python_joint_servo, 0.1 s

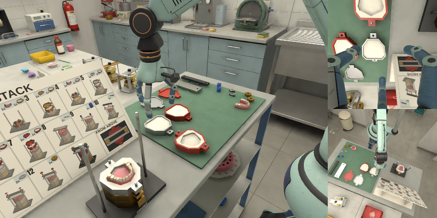R joints -24 22 92 -4 59 -35, 466 202 139, 1 0 -100, 49 87 0, 100, tips 0 -58 147, 50 29 147, -50 29 147. Torso joints 280. Base. Camera 49 588 476, 59 -61 -53, -74 -67 -5
arm.servo_j([-0.412, 0.378, 1.612, -0.065, 1.024, -0.617])
arm.gripper.move(0.100)
arm.move_thumb(0.000, -0.058, 0.147)
arm.move_index(0.050, 0.029, 0.147)
arm.move_middle(-0.050, 0.029, 0.147)
torso.move(0.280)
base.move(0.000, 0.000, 0.000)

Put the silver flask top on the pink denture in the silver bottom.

arm.servo_j([-0.355, 0.432, 1.644, -0.063, 0.935, -0.660])
arm.move_thumb(0.000, -0.058, 0.146)
arm.move_index(0.050, 0.029, 0.146)
arm.move_middle(-0.051, 0.029, 0.147)
